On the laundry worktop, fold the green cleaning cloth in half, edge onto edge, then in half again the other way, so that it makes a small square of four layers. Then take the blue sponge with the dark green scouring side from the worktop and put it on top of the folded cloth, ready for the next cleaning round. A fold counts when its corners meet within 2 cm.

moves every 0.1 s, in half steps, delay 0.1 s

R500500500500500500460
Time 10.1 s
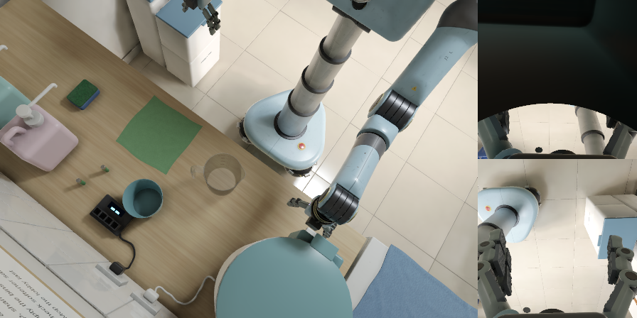C574 R482735440499600500420499560104e490654515 L562726273500600500420500560104e610684335

R496502491500506500460 L506500507498500500500
R490506474500518500460 L514498519495500503500
R489508461500526500460 L521498528493500506500
R484512446500536502471 L529498537492500508500
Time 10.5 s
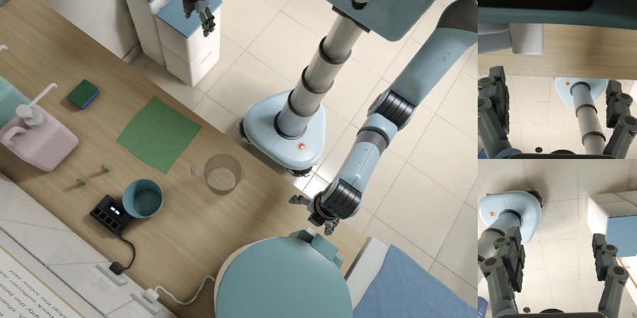C574 R480737435500600500427500569064e498676512 L565725276498600496420500560104e613691339

R475520424498548502500 L540500551490500508500
R473524406498558502500 L548504561486500509500
R472524400500564502500 L553506564484500512500
R471524396500568502500 L555510566484502512500
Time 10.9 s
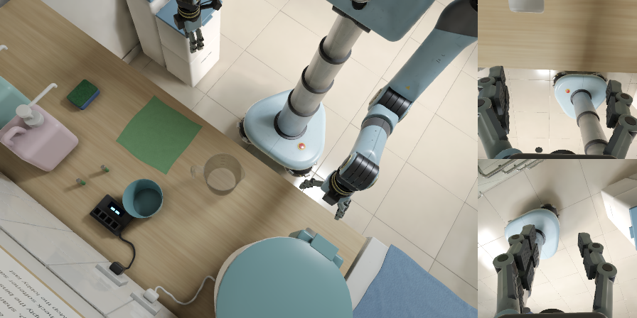C574 R474742416500600500461500592050e510704484 L575726288489598485420500560104e624706353

R471524396500568502500 L559514563484502512500
R471524396500566502500 L558516561484500512500
R471526396498566502500 L560518560486500511500
R471528398498568502500 L560520560487500513500
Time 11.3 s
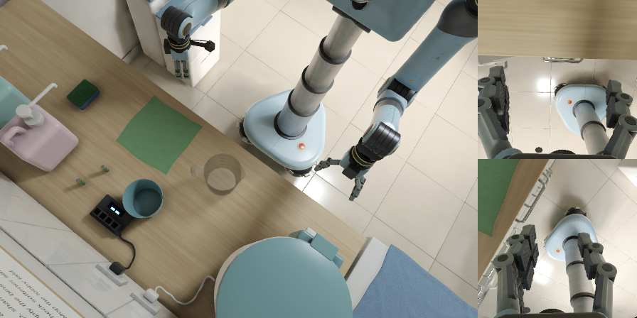C574 R468748394501600501510499599050e515710454 L588729302481594473420501560104e640717370

R471528398498568502500 L560520560485500514500
R474524409498558502500 L554518552486500511500
R479518433498542502500 L539512538490502508500
R487510460497526503500 L524508523
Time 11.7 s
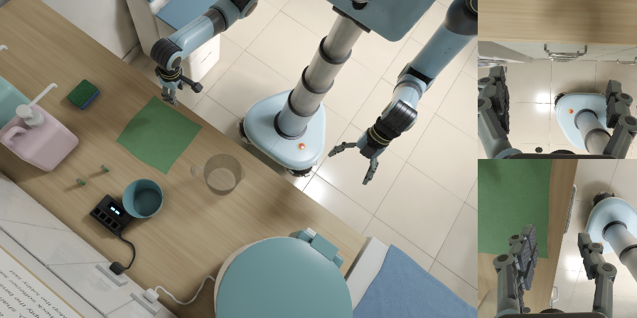C574 R462753375501600501550498587050e514704434 L599732312473589463420500560104e661720386

R494504483497512503500 L508504510498500502500
hold
hold
hold
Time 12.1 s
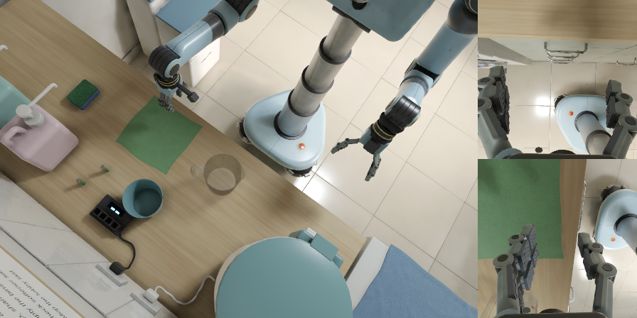C574 R462754373500600500554500584050e514703433 L600733314472588463420500560104e664720387

R500502500 L502504500
R500514500e500514500 L502516500e498516502
R500532500e500532500 L500532502e497534503
R500546502e500542500 L500544502e499544504
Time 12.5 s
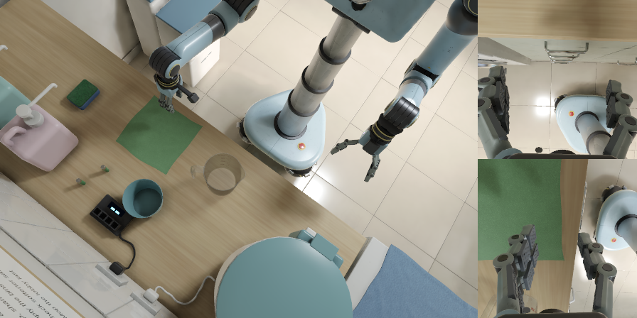C574 R462758373500600500554500584050e514707433 L600737314472588463420500560104e664723388

R500552500e500542500 L500550500e501542506
R500546500e500540500 L502546500e501540504
R500538500e500540500 L502538502e500540502
R500532500e498540500 L500534500e498540498
